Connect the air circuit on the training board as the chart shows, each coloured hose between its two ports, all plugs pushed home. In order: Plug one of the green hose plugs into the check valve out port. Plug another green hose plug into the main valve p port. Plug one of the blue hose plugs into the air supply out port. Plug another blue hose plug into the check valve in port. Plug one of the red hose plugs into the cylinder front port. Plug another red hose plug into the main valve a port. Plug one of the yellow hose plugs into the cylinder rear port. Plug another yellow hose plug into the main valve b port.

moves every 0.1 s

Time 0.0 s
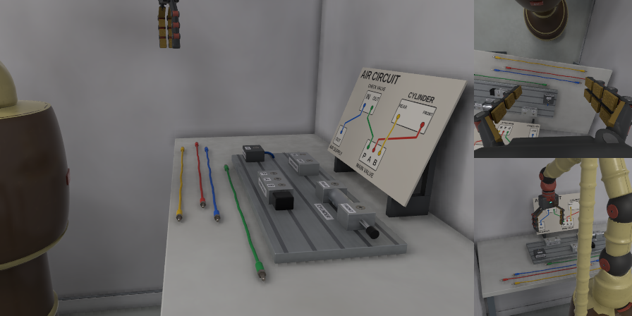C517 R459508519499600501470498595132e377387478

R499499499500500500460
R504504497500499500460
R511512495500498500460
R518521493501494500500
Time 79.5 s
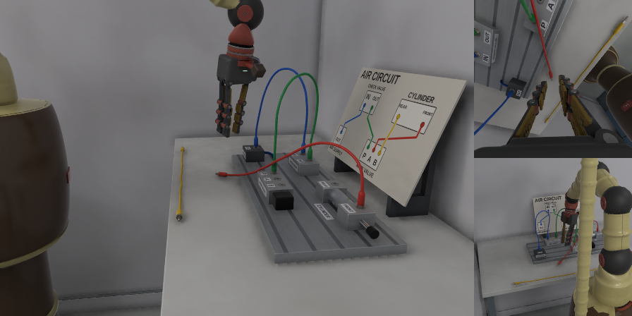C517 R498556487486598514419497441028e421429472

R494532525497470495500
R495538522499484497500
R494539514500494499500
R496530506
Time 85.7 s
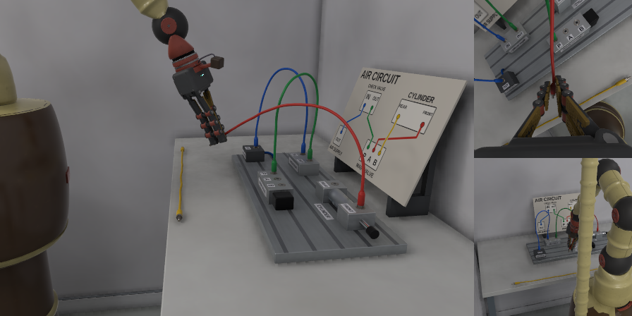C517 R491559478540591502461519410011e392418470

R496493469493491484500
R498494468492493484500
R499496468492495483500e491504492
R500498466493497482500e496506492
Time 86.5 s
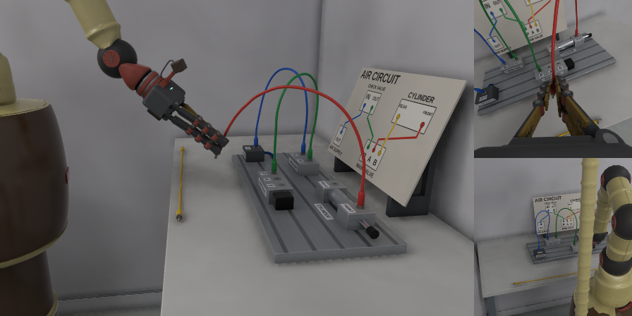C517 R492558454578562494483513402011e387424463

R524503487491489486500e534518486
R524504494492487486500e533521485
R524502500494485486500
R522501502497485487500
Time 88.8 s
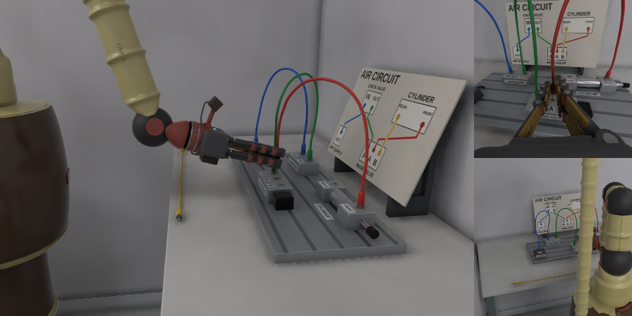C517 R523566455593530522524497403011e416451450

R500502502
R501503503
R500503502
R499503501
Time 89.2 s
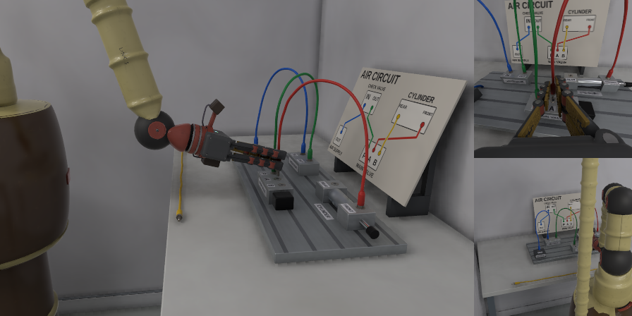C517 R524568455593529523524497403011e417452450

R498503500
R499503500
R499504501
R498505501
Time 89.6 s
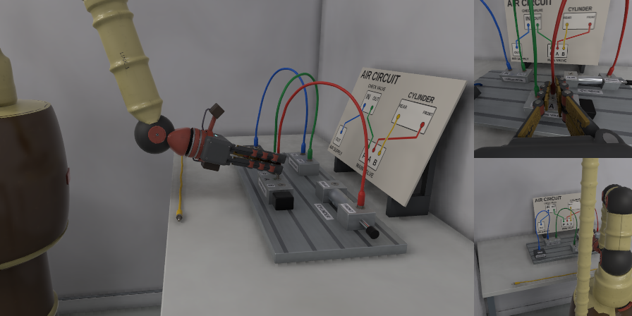C517 R524570455593529522524497403011e418454450

R497505501
R497506501
hold
hold
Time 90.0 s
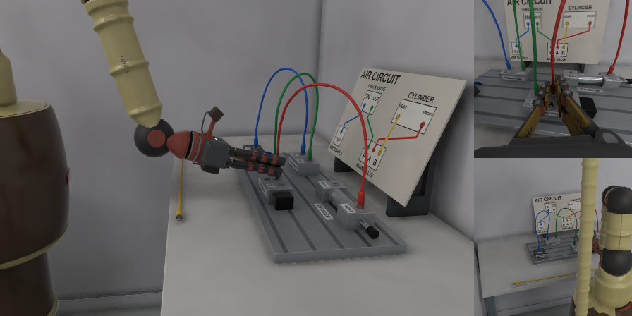C517 R524572455593529522524497403011e419455450

R498500501
hold
R498501501
R498503501
R499505501
R499508501
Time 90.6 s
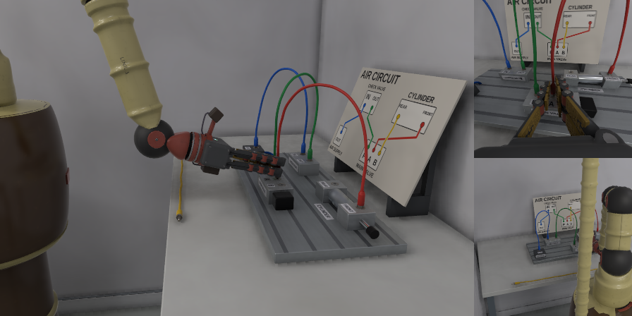C517 R524572455593529523524497403011e419456450

R499510501
R499511502
R499510502
R498509501
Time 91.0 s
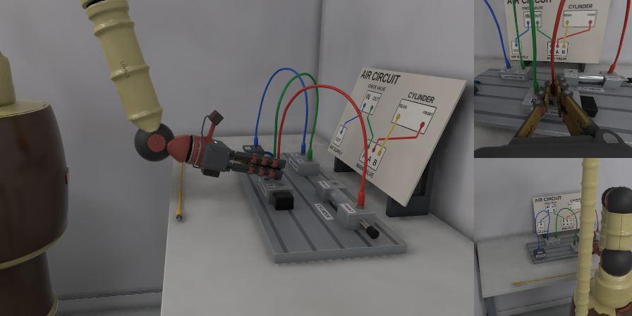C517 R524573455593528522524496403011e420458449

hold
R497509501
R497507501
R498503501
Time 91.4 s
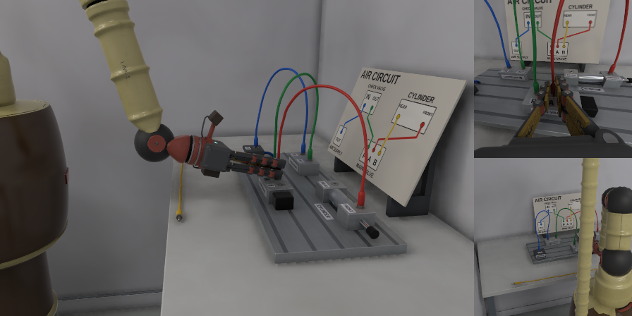C517 R524573455593528523524496403011e420458449

R498501501
R498499501
R498498501
hold
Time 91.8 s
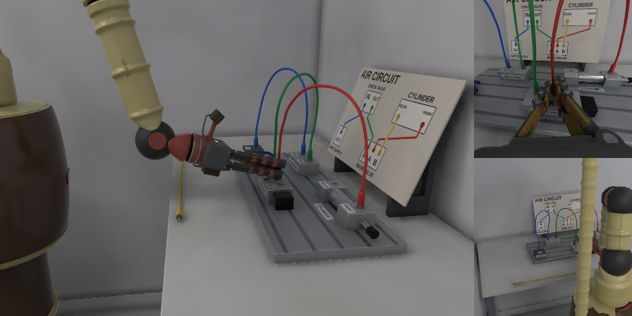C517 R524573455593529522524496403011e419457450

hold
hold
R497498501
R496498501
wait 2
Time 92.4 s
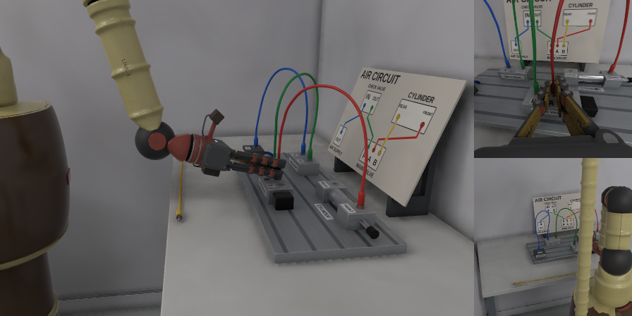C517 R524573455593529522524496403011e419457450

R496498501501500501517
hold
hold
hold
hold
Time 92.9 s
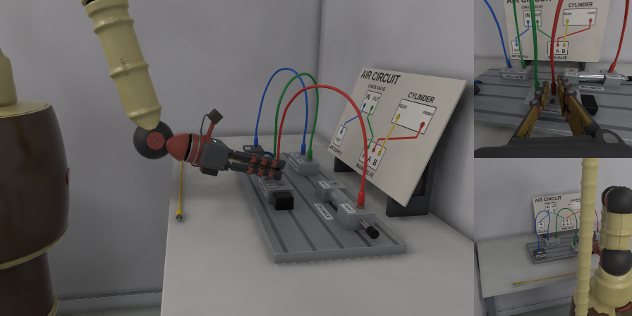C517 R523573455593529522524497403025e419456450

hold
R493497499
R482493496
R469488493501501500500
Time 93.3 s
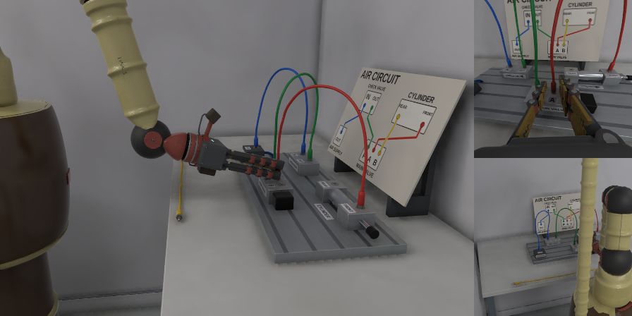C517 R521573455593530522524498403028e417455449

R460483489504503502500
R462483490511508506500
R473486493522515511500
R485490497529520515500
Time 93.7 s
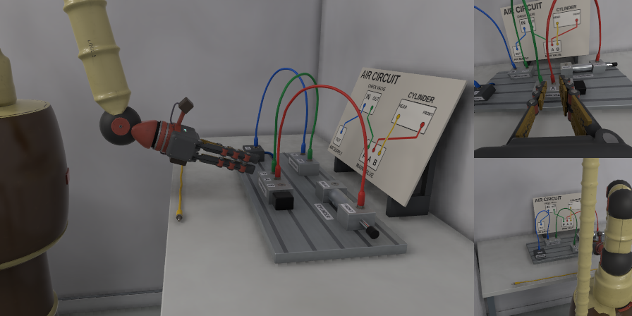C517 R506567451592534517513514402028e409445449

R490492499532523516500
R489492499533525516500
R486491498533526515500
R484489497532527514500
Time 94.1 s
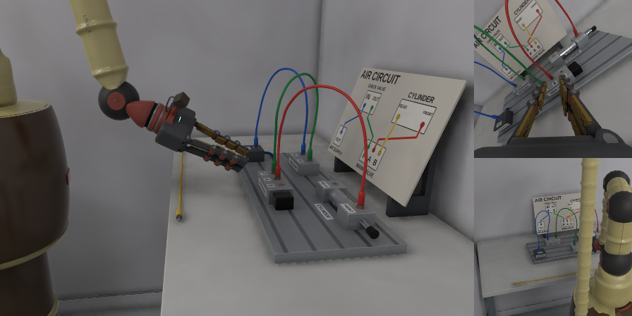C517 R502565450587548506475555420028e406433454

R483489496531528513500
R483489497531529512500
R483489497531530511500
R484489497530531511500
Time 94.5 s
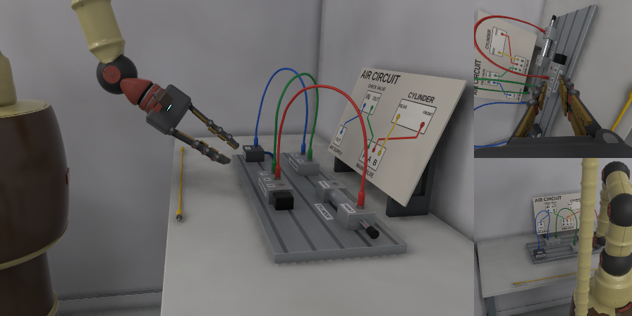C517 R496562449580560497444572459028e400422459

R484489496529531511500
R484490496529532510500
R484490496529533509500
R484491495528534509500
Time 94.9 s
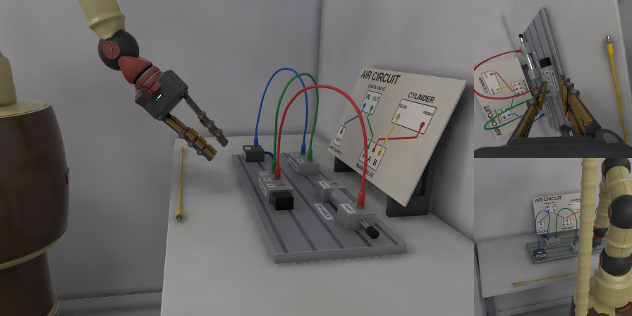C517 R488558448567574492430567525028e394414461

R484491495528535509500
R484492495528536509500
R484493495527536508500
R484494494524536508500
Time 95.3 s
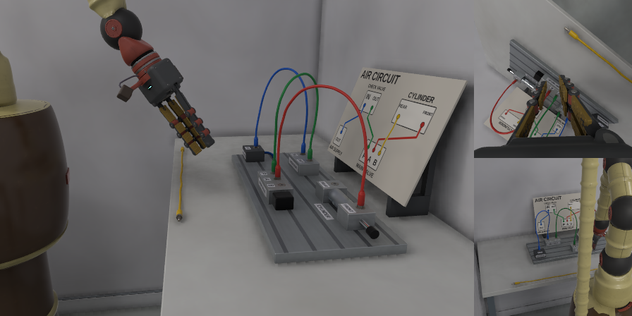C517 R482555447554584493449540576028e390408461

R484497494522536508500
R486498495520534507500
R489499495516530506500
R490500495513526506500
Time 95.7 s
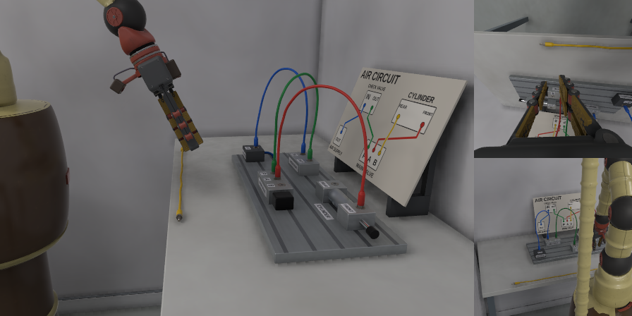C517 R478554446544590494485515598028e389405461

R490502496512525506500
R491505496513529506500
R490507496514533507500
R491510495514537508500
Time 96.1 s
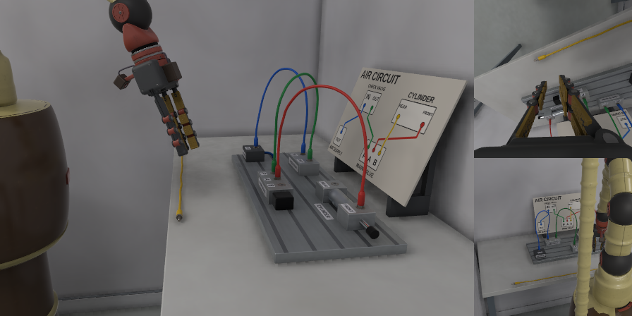C517 R474556444533594496529494596028e394404459

R493512496513540508500
R495513496511541508500
R496511497508540508500
R497509498505538508500
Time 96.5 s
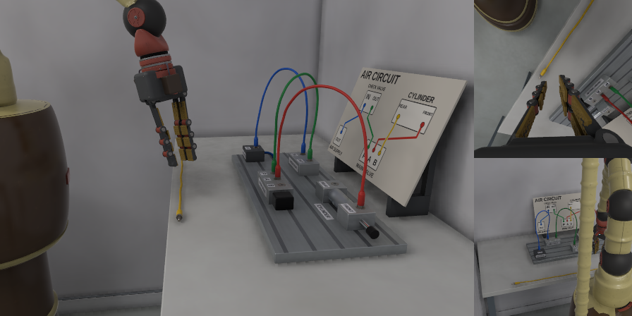C517 R472562442520598496575487564028e402406457

R498508499502536507500
R499509499499534506500
R498515498497530506500
R498521498496526505500
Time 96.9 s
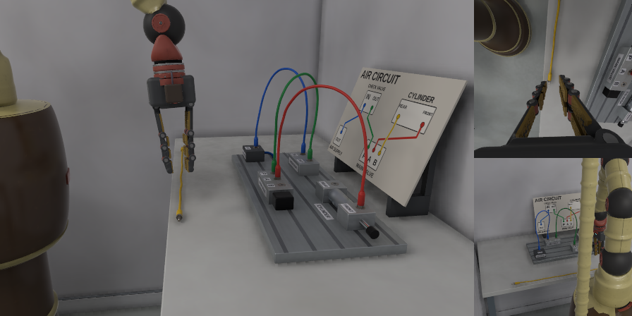C517 R472566441507599490597495523028e409411458

R497526498497517503500
R497525498
R497515498
R498504499500500499500
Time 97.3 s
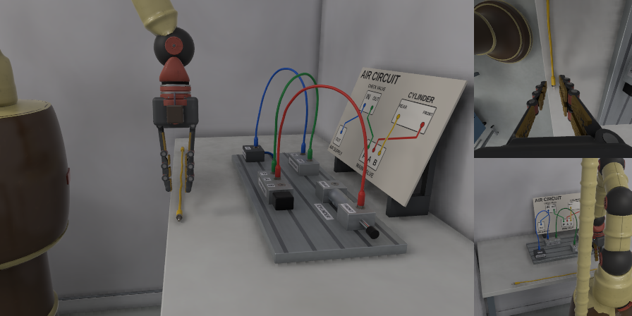C517 R471576440502599487600499508028e416418458

R499498500
hold
hold
hold
hold
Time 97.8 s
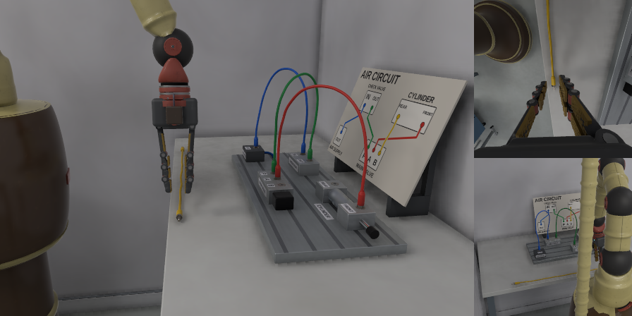C517 R471576440503599487600498508028e416418457

R500498500
hold
hold
R499499500
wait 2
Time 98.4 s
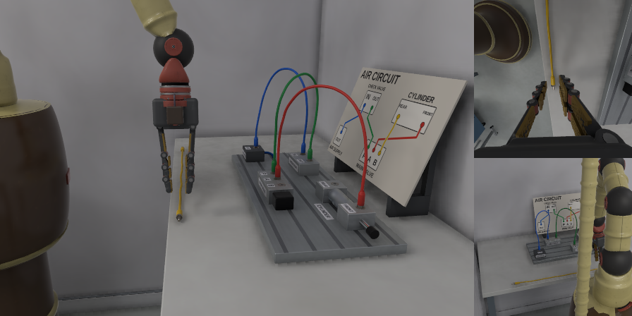C517 R471576440503599487600498508028e416418457

R499505499
R499512497500499500500
R499517496
R500517496499498499500
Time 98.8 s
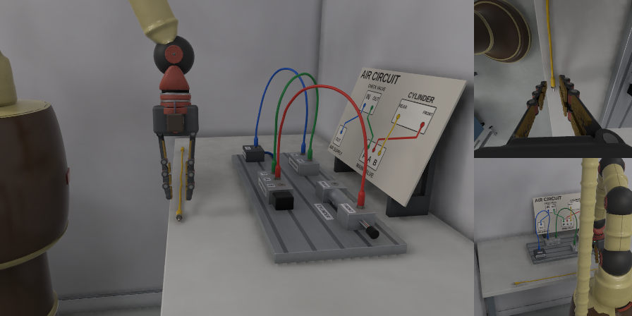C517 R472581438502599487600499509028e419421456

R499516497
R499513498
R499509499
R498507499
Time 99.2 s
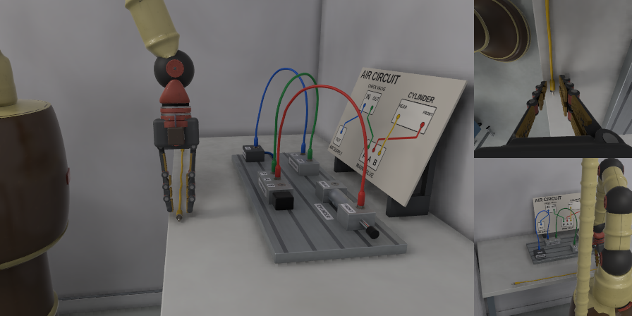C517 R472587437503599486599498510028e421426455

hold
hold
hold
R499498501
hold
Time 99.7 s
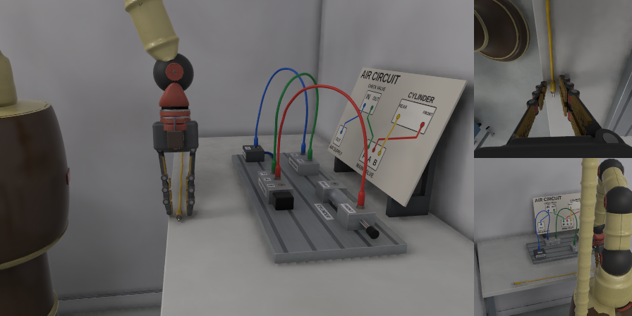C517 R471588437503599486599498510028e422427455

R499499501500500500472
R499500501
R499501501
R499501502
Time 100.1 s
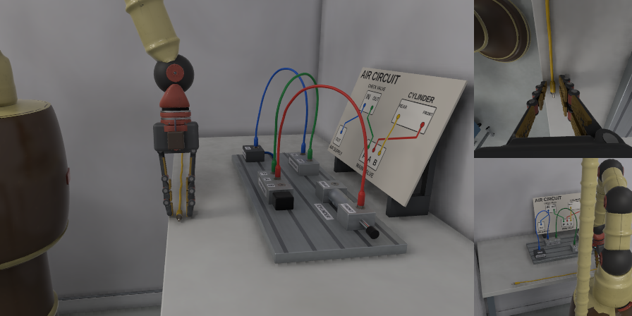C517 R472589437503599486599498510028e422427455

R498501502
hold
hold
hold
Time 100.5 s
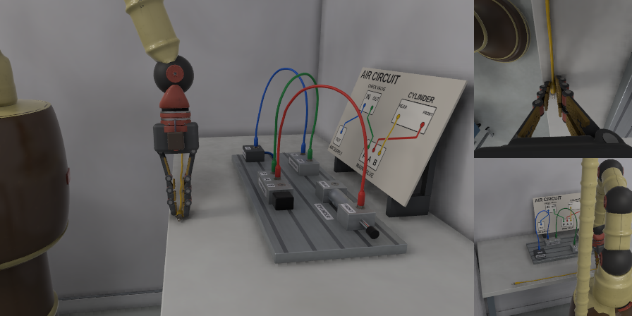C517 R472589438504599486599498510012e422427456

hold
hold
R499492500
R499480499
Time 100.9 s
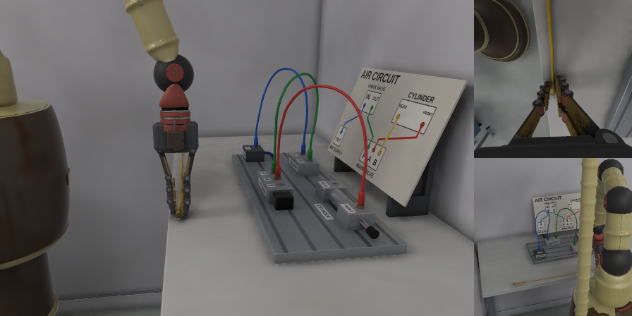C517 R471588438503599486599498510011e422427456

R504465497503501499500
R510455494507503498500
R516455490511505497500
R521461487515507496500
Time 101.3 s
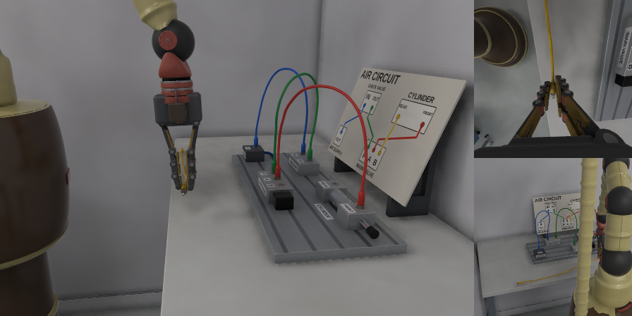C517 R476572435506600496600494505011e415417453

R525471484518508495500
R528477481519508494500
R530482479519508493500
R531484478519508493500
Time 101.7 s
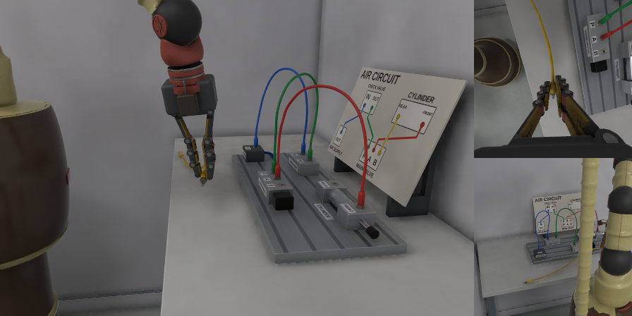C517 R486564428514598517599487493011e414416442

R532487478519508492500
R533490479518507492500
R533493480518508493500
R534494481518508493500
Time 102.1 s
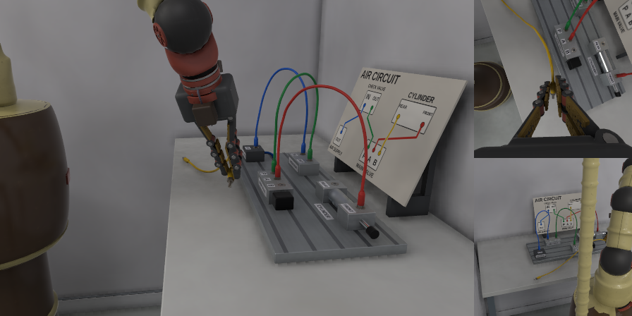C517 R501560418526587541596482477011e418424430

R535495483519508493500
R537495487519508492500
R537497493519509492500
R537497499518509492500
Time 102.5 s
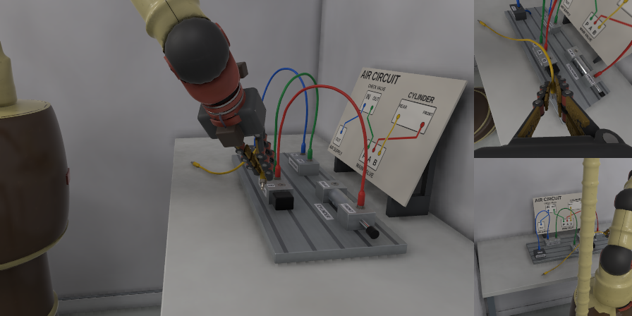C517 R516559414539572558591481462011e424436419

R537498505518508493500
R536499511519508493500
R534500516519509493500
R531500521519509493500
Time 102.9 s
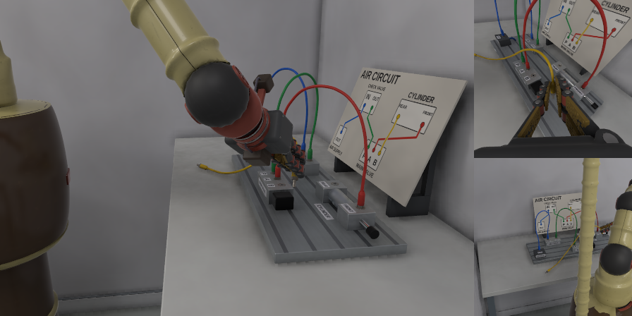C517 R530559418551552568584484449011e430449414

R529500525519509493500
R527502528519508493500
R527503529519509493500
R526505531519509493500
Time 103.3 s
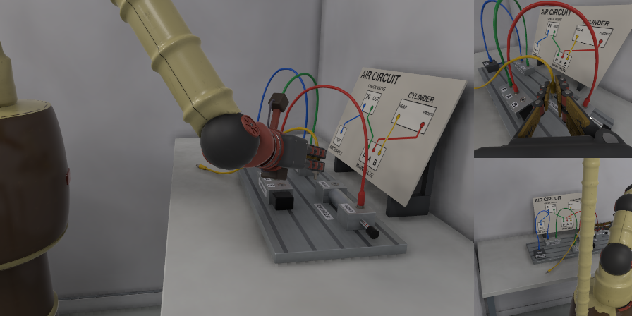C517 R542561429563529572577491437011e436461415

R527507533517508493500
R529509536513506495500
R527511534508504497500
R520513527
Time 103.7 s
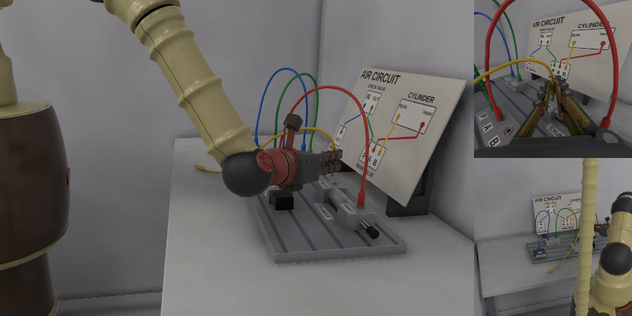C517 R552564440568515572573497431011e443474421

R510512516
R503505507
hold
hold
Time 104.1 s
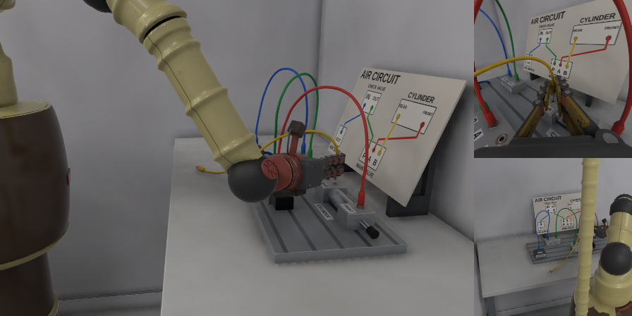C517 R555568444569514571572497430011e445478424

hold
hold
hold
hold
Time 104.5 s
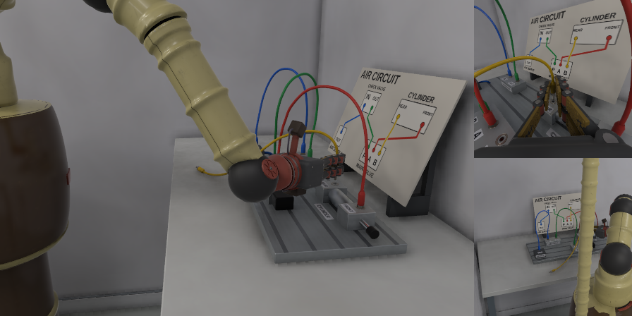C517 R555568444569514571572497431011e446478424

hold
hold
hold
hold
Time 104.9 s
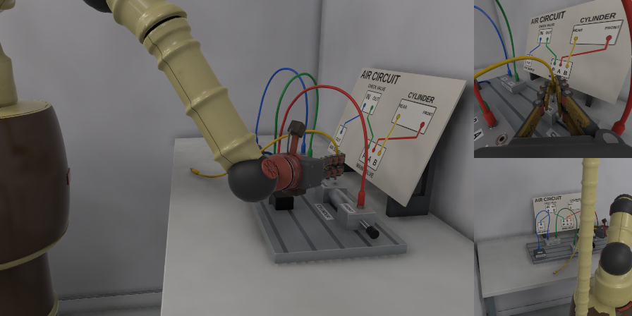C517 R555568444569514571572497430011e445478424

hold
hold
R499501501
R499504501
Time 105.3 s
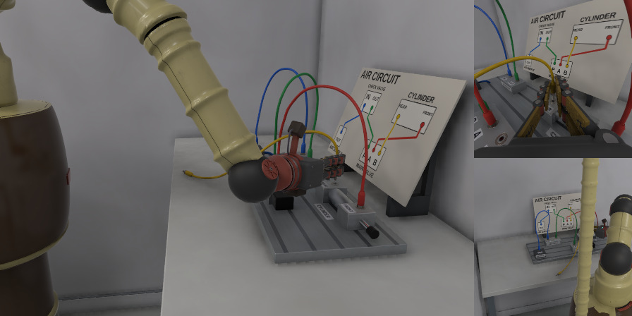C517 R556568444569514571572497431011e446478424

R499506500
R499504500
R498504500
R498503501
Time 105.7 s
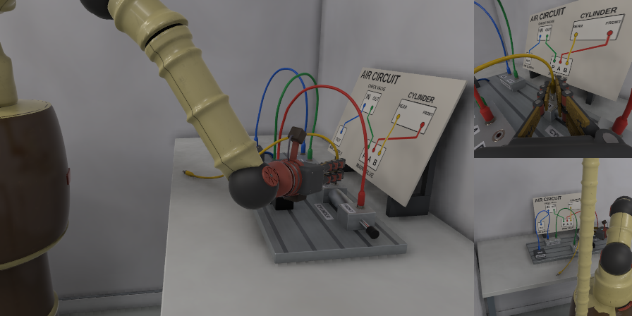C517 R556571444569513571572497431011e446480424

R498505500
R498507500
hold
hold
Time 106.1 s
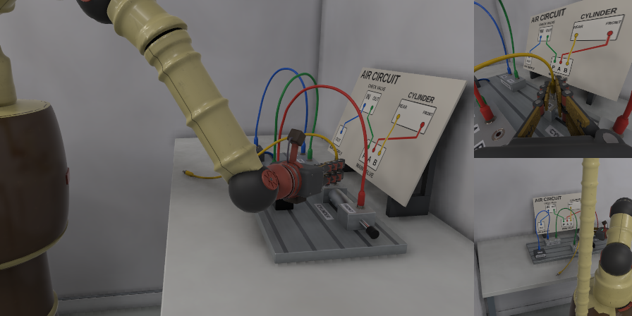C517 R555571444569512571572497431011e446483423

hold
hold
hold
hold
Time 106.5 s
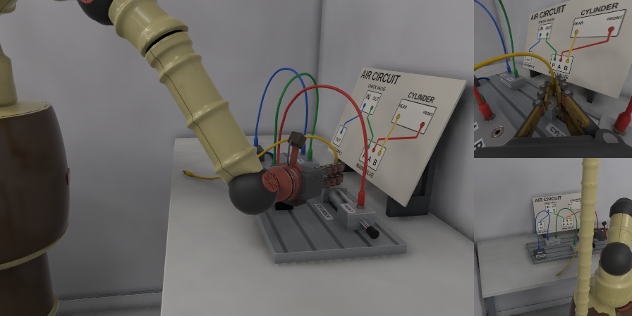C517 R556573444569513571572498431011e446483423

hold
R499501500
R499504500
R499507500
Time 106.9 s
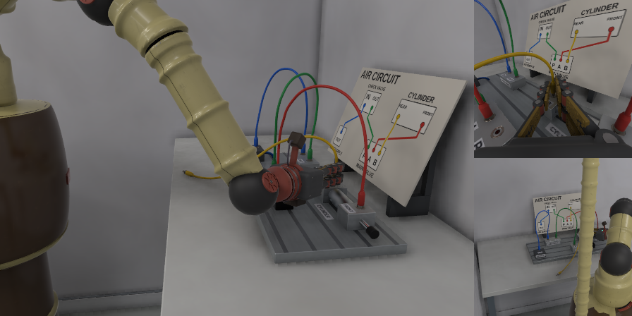C517 R555573444569513571572498431011e446483423

R499509500
R499511500
R499511500
hold
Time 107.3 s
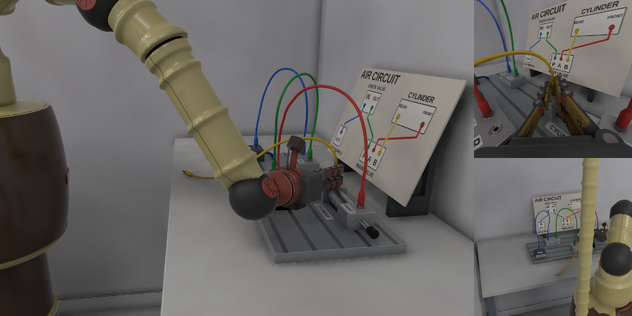C517 R555574444569512572572497431011e447486423

R499509500
hold
R498508499
R499505500
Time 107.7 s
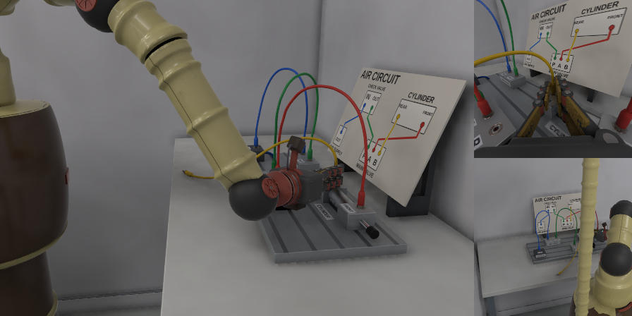C517 R555574444569512572573497431011e447486423

R499502500
R499500501
R499499500
R499498500
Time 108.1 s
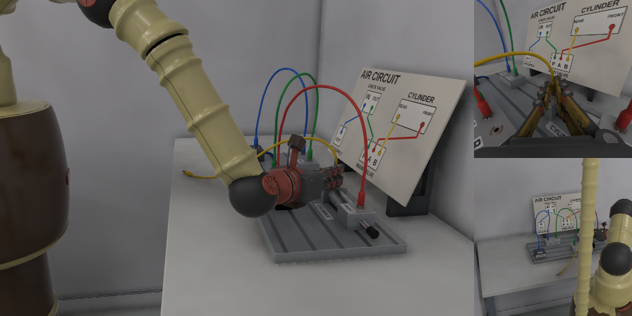C517 R556574444569513571572498431011e447484423

hold
hold
R499499500500501500516
hold
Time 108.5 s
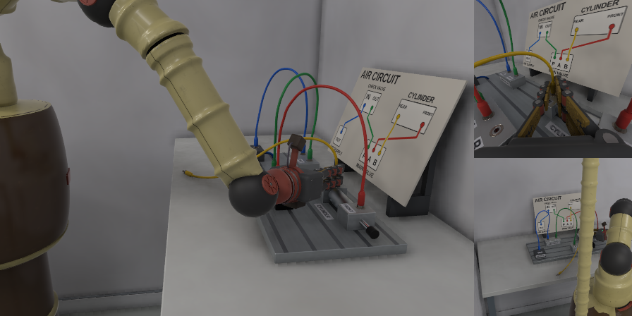C517 R556574444569513571572498431011e446484423

hold
R499499500499500500500
hold
hold
